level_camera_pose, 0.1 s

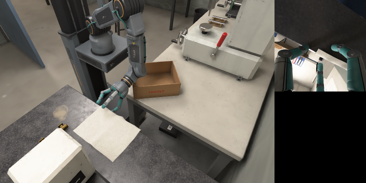R -180 674 530, -65 31 -69, 73 0 -68, 70, tips 0 -43 147, 37 22 147, -37 22 147. Camera 771, -2 73 68, 100 3 0
R455669383435531431573500432070t500500500i500500500m500500500

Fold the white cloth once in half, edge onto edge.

R455668382435531431573500432070
